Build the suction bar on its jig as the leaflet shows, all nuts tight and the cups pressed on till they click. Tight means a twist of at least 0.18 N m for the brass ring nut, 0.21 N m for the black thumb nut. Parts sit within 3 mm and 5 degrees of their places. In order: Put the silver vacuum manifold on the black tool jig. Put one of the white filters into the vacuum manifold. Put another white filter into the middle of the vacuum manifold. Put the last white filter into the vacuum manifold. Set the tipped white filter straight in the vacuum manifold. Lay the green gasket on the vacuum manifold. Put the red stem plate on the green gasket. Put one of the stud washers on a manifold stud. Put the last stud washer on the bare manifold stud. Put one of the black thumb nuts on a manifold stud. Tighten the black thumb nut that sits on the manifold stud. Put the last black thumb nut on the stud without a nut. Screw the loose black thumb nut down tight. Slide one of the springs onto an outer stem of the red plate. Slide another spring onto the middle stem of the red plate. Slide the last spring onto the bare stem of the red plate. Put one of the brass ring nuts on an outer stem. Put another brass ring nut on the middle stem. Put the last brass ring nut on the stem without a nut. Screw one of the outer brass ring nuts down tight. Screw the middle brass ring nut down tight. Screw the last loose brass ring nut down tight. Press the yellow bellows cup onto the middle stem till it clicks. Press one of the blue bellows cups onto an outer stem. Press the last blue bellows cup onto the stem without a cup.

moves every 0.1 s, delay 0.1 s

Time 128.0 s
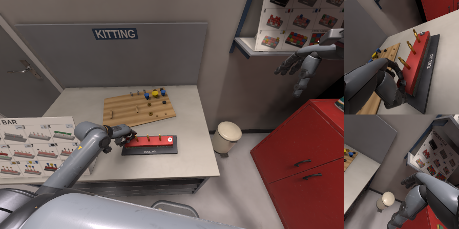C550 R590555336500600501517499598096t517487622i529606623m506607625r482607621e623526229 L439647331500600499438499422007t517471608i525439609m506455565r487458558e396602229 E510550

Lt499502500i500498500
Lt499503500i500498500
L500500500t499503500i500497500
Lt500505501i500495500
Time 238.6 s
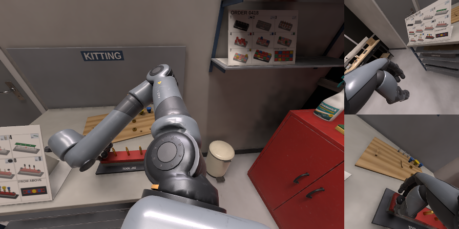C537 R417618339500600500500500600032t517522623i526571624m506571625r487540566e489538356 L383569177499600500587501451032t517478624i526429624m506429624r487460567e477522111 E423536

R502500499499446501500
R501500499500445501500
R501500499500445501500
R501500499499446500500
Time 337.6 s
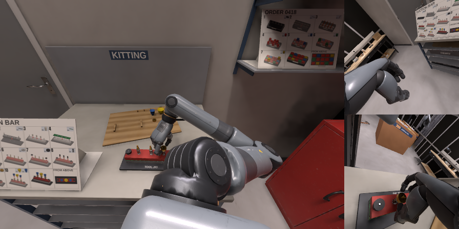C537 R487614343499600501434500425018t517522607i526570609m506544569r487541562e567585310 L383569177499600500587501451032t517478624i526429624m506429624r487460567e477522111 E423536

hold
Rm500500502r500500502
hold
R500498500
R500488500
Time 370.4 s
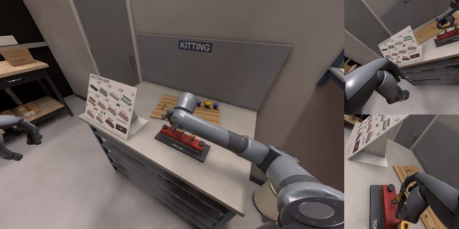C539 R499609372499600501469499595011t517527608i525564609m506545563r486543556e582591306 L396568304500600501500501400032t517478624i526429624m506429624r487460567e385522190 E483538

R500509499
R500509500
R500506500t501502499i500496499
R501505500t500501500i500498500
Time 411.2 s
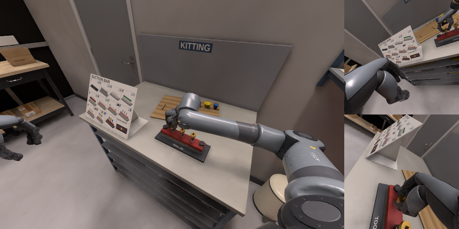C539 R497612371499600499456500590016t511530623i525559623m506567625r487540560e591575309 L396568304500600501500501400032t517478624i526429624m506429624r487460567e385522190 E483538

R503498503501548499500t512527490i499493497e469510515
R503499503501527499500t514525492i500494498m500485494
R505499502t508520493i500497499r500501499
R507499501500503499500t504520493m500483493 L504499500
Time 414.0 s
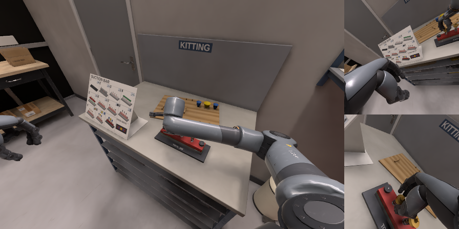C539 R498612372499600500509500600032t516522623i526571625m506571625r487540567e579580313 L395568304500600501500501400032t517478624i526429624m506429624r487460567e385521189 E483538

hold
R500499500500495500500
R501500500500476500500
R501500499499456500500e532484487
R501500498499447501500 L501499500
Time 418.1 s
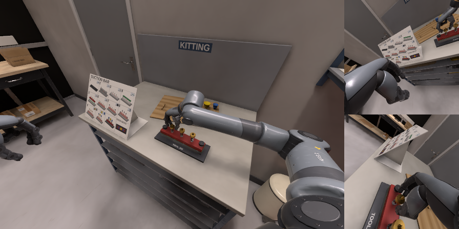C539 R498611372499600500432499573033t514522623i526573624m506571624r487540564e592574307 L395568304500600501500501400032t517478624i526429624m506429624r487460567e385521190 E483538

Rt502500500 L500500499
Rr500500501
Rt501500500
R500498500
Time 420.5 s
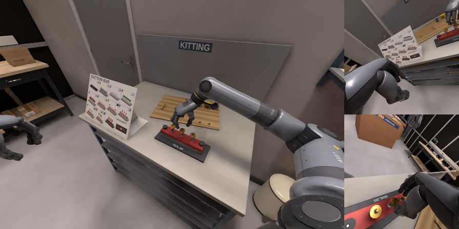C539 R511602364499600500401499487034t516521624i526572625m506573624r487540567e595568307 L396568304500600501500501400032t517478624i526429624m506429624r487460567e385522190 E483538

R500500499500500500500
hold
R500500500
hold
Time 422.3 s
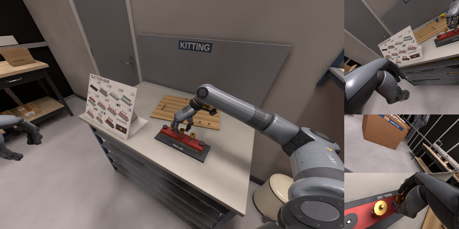C539 R510610363499600500402499481030t517524624i526570625m506571624r487540567e594571307 L396568304500600501500501400032t517478624i526429624m506429624r487460567e384522190 E483538

R500500501500454500500
R500500501500452500500t500503500i500496500m500498500
R500499501500451499500t500505500i499494500m500495500e462486524
R501498500500455499500e468477521 L500500499
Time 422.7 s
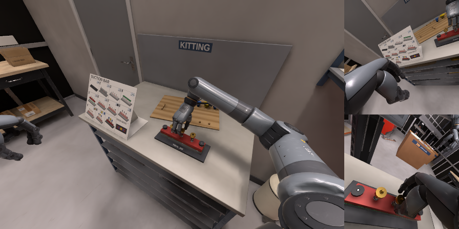C539 R511610363498600500432499427031t517523624i526570625m506571624r487540567e580572316 L396568304500600501500501400032t517478624i526429624m506429624r487460567e385521189 E483538

R501498500500474499500t500504500i500496500m500495500
R500499500500496500500t500503499i500498499m500499499
R500500499500523500500t501513496i500494498m500496498r500500498
R500500499500545500500t502522493i499490497m500492497r500500497e537500483
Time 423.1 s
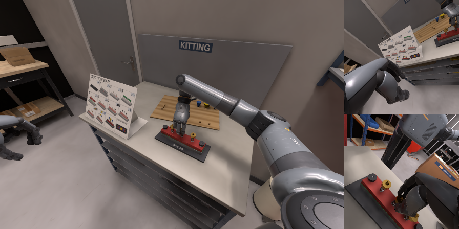C539 R511610364499600500466500406022t517526624i525565625m506565624r487540567e572566321 L396568304500600501500501400032t517478624i526429624m506429624r487460567e385521190 E483538

R500500498500554500500t503526491i499488496m500490496
R499500498500555500500t504526491i499487496m500490496r500500497
R499500498500556500500t504526491i499487496m500488496r500500497
R498500499500555501500t504525491m500489496e540482470 L499500499
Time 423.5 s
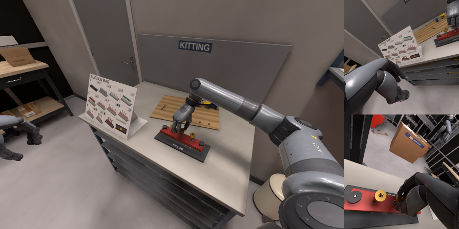C539 R510610364500600500411500454018t516529623i525563624m506565623r487540563e589566312 L395568304500600501500501400032t517478624i526429624m506429624r487460567e384521189 E483538

R498500499500552501500t504523492i499489496m500490496r500500497
R499500499500549500500t504521493i499491497m500492497
R498500499500546500500t504518495i499492498m500493498r500501497e515496483
R498500499501544501500t504516496i499493498e508516487
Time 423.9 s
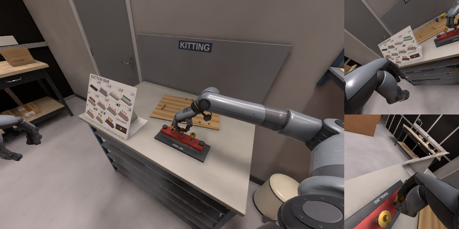C539 R510610364500600500405501530018t516529623i525563624m506564624r487540560e602558302 L395568304500600501500501400032t517478624i526429624m506429624r487460567e385522189 E483538

R498500499501545501500t504515496m500494498r500501498e501530492
R498500499500550500500t504513497i499494499r500501499 L500500500
R498500500500554500500t503511497i500494498m500495498r500501499
R498499500501556500500t503510497r500501499
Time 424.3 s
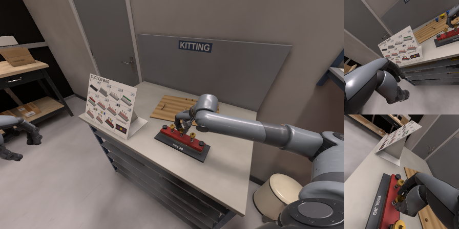C539 R510610364500600499455501589019t517529623i525564625m506565624r487542557e600571300 L395568304500600501500501400032t517478624i526429624m506429624r487460567e384521189 E483538

R498499500501556500500t502507498i500496499m500497499
R498499501501556499500t500502500i500499500m500499500
R499499501500550499500t500499500i500502500m500501500r500499501e454519524 L500500500
R499499500500528499500t500498500i500502500m500502500
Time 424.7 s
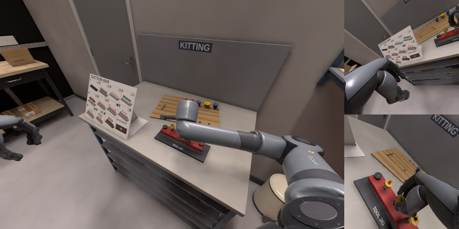C539 R510610364498600500535501594020t517528623i525564625m506566624r486542556e584582310 L395568304500600501500501400032t517478624i526429624m506429624r487460567e385521189 E483538

R500500500500503499500t500498500i500503500m500502500
R501500499500475499500t500497500i500503500m500502500
R501500499500454500500t500496500i501506500m500504500r500500502
R501500498500446500500m500503500r500499505
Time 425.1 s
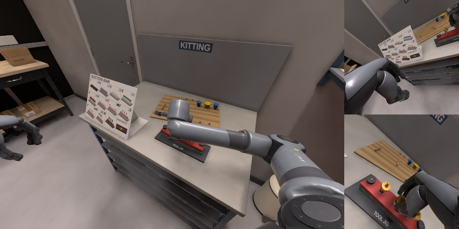C539 R510610364499600500534501594025t516526623i525567625m506568624r487541557e586581309 L396568304500600501500501400032t517478624i526429624m506429624r487460567e385521189 E483538

R501500498501445501500i500503500m500501500r500499505e540470475
R501500499500445501500r500499506
R501499500500445501500r500500505
R501499500500449501500e511473495
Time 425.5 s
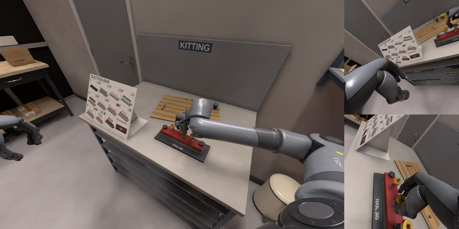C539 R510611363500600500455501589032t516523623i526571625m506571624r487540563e602569300 L396568304500600501500501400032t517478624i526429624m506429624r487460567e384522190 E483538

R501499500500453501500
R501499501500454501500
R501499501500453501500
R501499501500450501500
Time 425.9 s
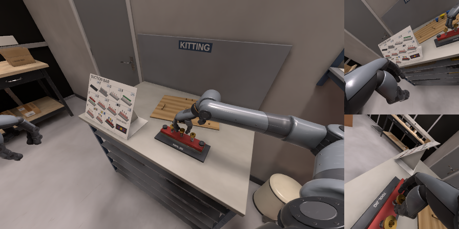C539 R510610363501600500407500536032t516522623i526571625m506571624r487540566e603562301 L396568304500600501500501400032t517478624i526429624m506429624r487460567e385522190 E483538

R500499500499447501500
R500499500499445501500
R500498501500444500500e457504531
R500499501500444499500t500505500i500495500m500495500
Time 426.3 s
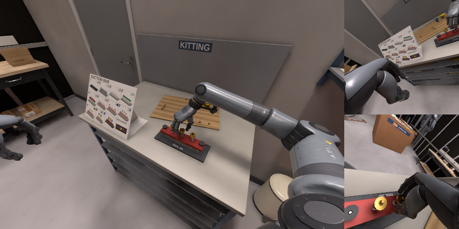C539 R511610363499600501412499452032t516522623i526571625m506571624r487540566e587567314 L396568304500600501500501400032t517478624i526429624m506429624r487460567e385521189 E483538

R500498500500444499500e453495527
R500499500499456499500i500495500m500495500e465488519
R500498500499479499500t500504500i500496500m500499500
R500499499500506499500t501504499m500497499e505494499
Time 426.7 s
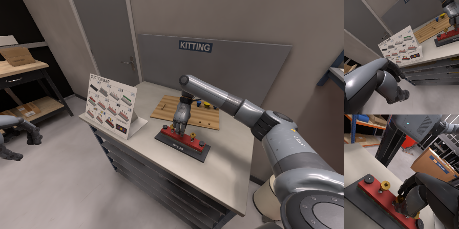C539 R511610364499600501461500408023t517527623i525567625m506566625r487540566e574565321 L396568304500600501500501400032t517478624i526429624m506429624r487460567e385521189 E483538

R501500499500532500500t502518494i499492497m500491496r500500498
R501500499500548500500t503529489i499487495m500486494r500500497
R500500498500554500500i499487495
R499500498500555501500t504527490i499486496m500486495r500500497
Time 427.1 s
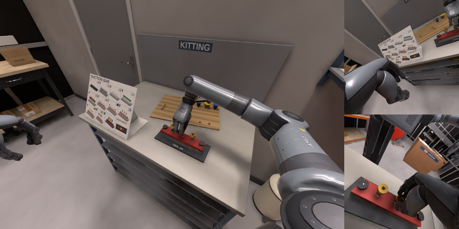C539 R511610364500600500423500436017t516530622i525564624m506565624r487541564e587563314 L396568304500600501500501400032t517478624i526429624m506429624r487460567e385521189 E483538

R499500499500555501500t505526491i499487496r500500497
R499500499500553500500t505524491i499488496m500488495
R499500500500549500500t504521493i499490497m500490496r500500497
R499500500500546501500t503517495i499492498m500491497
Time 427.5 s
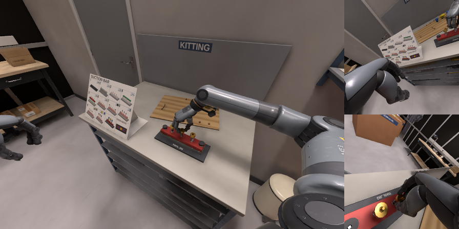C539 R510610364500600500400500502017t516530623i525564624m506564624r487541561e599559305 L396568304500600501500501400032t517478624i526429624m506429624r487460567e385522190 E483538

R499500499500545501500t503515496i499493498m500493498r500501497
R498500499501544501500t502513496i499494498m500494498e506516490
R498500500501545500500t502511497r500501498e499537495
R498500500500550500500t502511497i500495499m500494498r500501498
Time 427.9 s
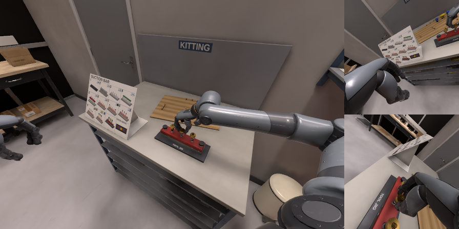C539 R510610364500600500429500570018t516529623i525564624m506565624r487541558e604563299 L396568304500600501500501400032t517478624i526429624m506429624r487460567e385522190 E483538

R498499501500554500500
R499499501501555500500t503513496i499493498m500493497r500501499
R499499501501554499500t501507499i500497499m500497499
R499499501500554499500t500501500i500500499m500500501r500499501
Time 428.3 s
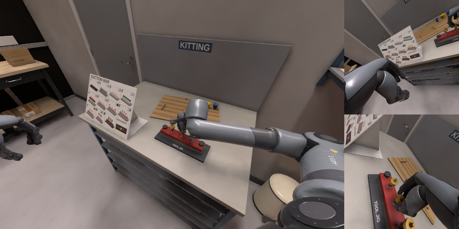C539 R510610364498600500491500600019t516529623i525564624m506564624r486542556e597573303 L396568304500600501500501400032t517478624i526429624m506429624r487460567e385522190 E483538

R499498501500542499500t500499500i500501500m500501500r500499501
R499499500500520499500t500499500i500502500m500502500
Rt501499499i500503500m500502499
R501499500500500499500t501498499i500503500m500502499
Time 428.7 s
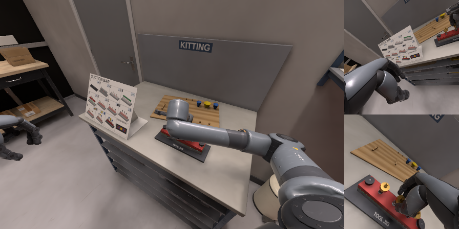C539 R510610364498600500547501589023t516527623i525566624m506567625r487542557e583581311 L396568304500600501500501400032t517478624i526429624m506429624r487460567e385521189 E483538

Rt500496499i500503500m500504499
R500500500t500497500m500503500
Rr500500502
R500501500500499500500i500501501r500499505
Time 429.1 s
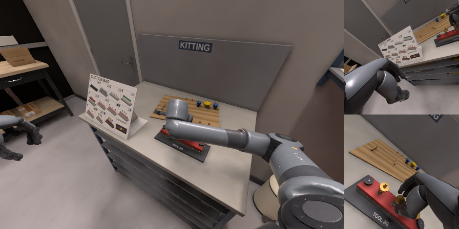C539 R510610364499600500547500588029t516523623i526569624m506570624r487542557e583581311 L396568304500600501500501400032t517478624i526429624m506429624r487460567e385521190 E483538

R501502500500497500500r500499505
R501502500500485500500i500501500r500499506
R501501500500465500500t501500501r500499505e533482485
R501500499500450500500
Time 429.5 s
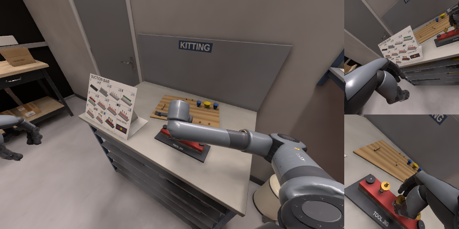C539 R510611364499600500537500593031t516523623i526570625m506571624r487541563e586580310 L396568304500600501500501400032t517478624i526429624m506429624r487460567e385521190 E483538

R501500498500445500500i500501500r500500502
R501500498500445501500
R501499499500446501500
R500499500500449501500e514469492
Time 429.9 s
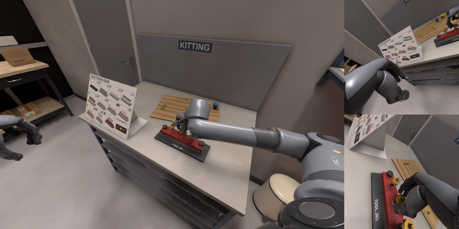C539 R510611364500600500461500592031t517523624i526571625m506571624r487540566e601569301 L395568304500600501500501400032t517478624i526429624m506429624r487460567e384522190 E483538

R501499500499452501500
R502499501499454501500
R501499501500453501500
R500499500500452502500
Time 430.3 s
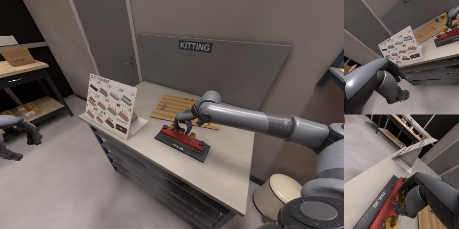C539 R511611364501600500410501543031t517523624i526571625m506571624r487540566e604560300 L396568304500600501500501400032t517478624i526429624m506429624r487460567e385522190 E483538

R499498500499450501500
R500498500499447500500
R500498501499444501500
R499499501499444500500t500502500i500499500e455502530
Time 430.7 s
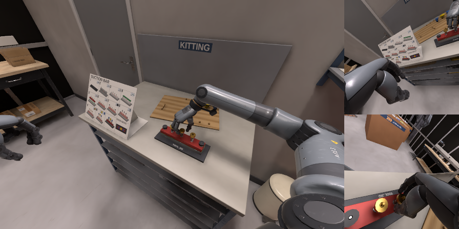C539 R511611364500600501405500470031t517523624i526571625m506571624r487540566e593565309 L396568304500600501500501400032t517478624i526429624m506429624r487460567e385521190 E483538

R499499500500444500500t500506500i500495500m500496500
R500498500500446500500e457489524
R500499500499462499500t500505500i500495500m500496500e470486516
R500498501500487499500t500501499i500499500m500499500
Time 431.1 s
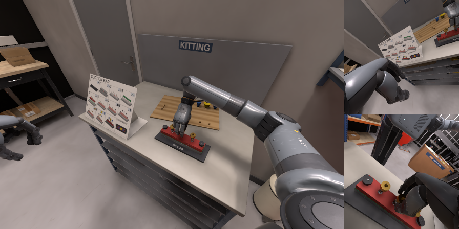C539 R511611364498600500458500409024t517527624i525567625m506568624r487540566e575565321 L396568304500600501500501400032t517478624i526429624m506429624r487460567e385521189 E483538

R500499499500515499500t501514496i500494498m500494498r500500498
R501500499500539500500t502524491i499489496m500489495r500500497
R500500499500552500500t503527490i499487496m500488495
R500499498500556500500t504527489i499487496m500488495r500500497
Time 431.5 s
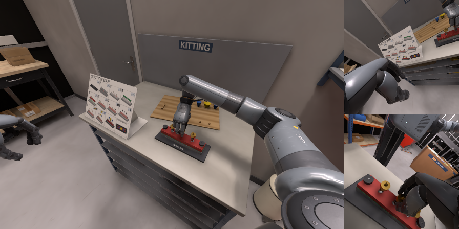C539 R511611364499600500444500417018t516530623i525565624m506566624r487540565e578563319 L396568304500600501500501400032t517478624i526429624m506429624r487460567e385521189 E483538

R499499498500556500500t504526490r500500497
R499499499500555501500t504524491m500489496
R499499500500552501500t504523492i499488497r500500497
R499500500500548501500t503521493i499489497m500491497
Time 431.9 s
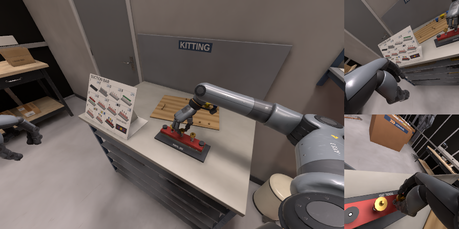C539 R511611364500600500401500485017t516531623i525565624m506565624r487540561e596560308 L396568304500600501500501400032t517478624i526429624m506429624r487460567e385522190 E483538

R498500500501545500500t503519494i499490497r500501497
R498500500501543500500t502517494m500492497
R498500500500543501500t502516495i499491498m500493498r500501498e506514491
R498500501500546501500t502515495i499492498m500494498r500501499e499535496
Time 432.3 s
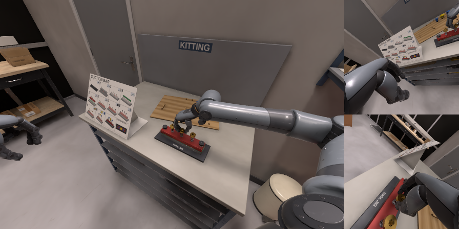C539 R510611364500600500414500552018t517530623i525565624m506565624r487541558e604555300 L396568304500600501500501400032t517478624i526429624m506429624r487460567e385522190 E483538

R499499502500551500500r500501499
R499499502501555500500i499493498r500501499
R499499503501556500500t502514496
R500499503500556499500t501507498i500497499m500498499
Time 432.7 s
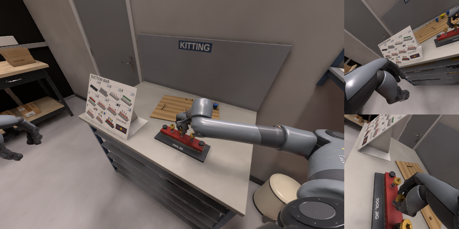C539 R510611364499600500472500596018t517530623i525565624m506565624r487542557e600568302 L395568304500600501500501400032t517478624i526429624m506429624r487460567e384522190 E483538

R500498503500556499500t500501500i500501500m500501500r500499501
R500498502500541499500t500500499
R500499501500516498500t500500499i500502500m500502500
R501501500500488499500t501500499i500503500m500503500
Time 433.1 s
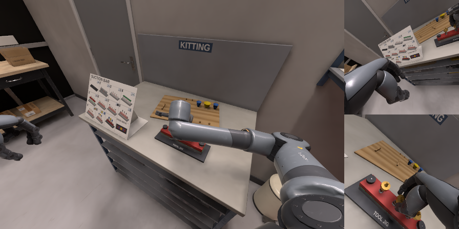C539 R510611364498600501545500589022t516527623i525566624m506566624r487542557e585580311 L396568304500600501500501400032t517478624i526429624m506429624r487460567e385521189 E483538

R501501499500463499500t501499500i500504500m500504500
R502501499499449499500e543474477
R501501498499445500500t500499500m500501500
R501500498500445501500
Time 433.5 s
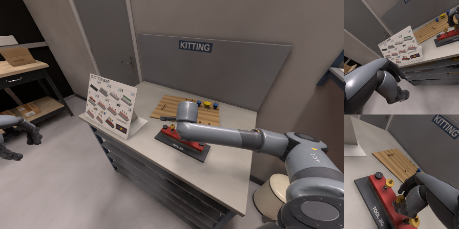C539 R510611364500600500503500600028t517525623i526569624m506570624r487541557e594574306 L396568304500600501500501400032t517478624i526429624m506429624r487460567e385521190 E483538

R501500499500446501500
R501500500500448501500t500499500i500501500r500499504e513469492
R501500501500452501500t500498500m500501500r500499505
R501499501500455501500t500498501m500501501r500499506
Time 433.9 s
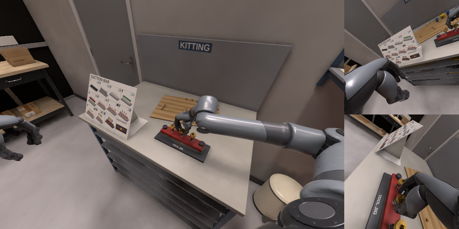C539 R510611364500600500430500572028t517525623i526570624m506570624r487541558e604562299 L396568304500600501500501400032t517478624i526429624m506429624r487460567e385522190 E483538

R501499500499456500500r500500505
R501499500499455500500r500500504
R500499500499451501500
R500499500499447501500
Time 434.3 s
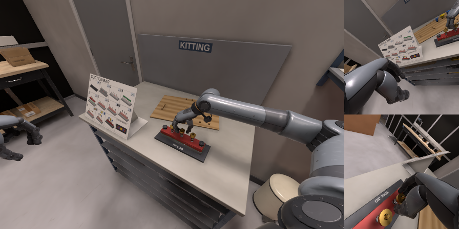C539 R511611364501600501401500513031t517522624i526571624m506571625r487540565e601560303 L396568304500600501500501400032t517478624i526429624m506429624r487460567e385522190 E483538

R500498500499445501500r500500501
R499498500499444500500t500501500m500499500e456503531
R499499500500444500500t500506500i500496501m500494500
R499498500500444500500e454495525
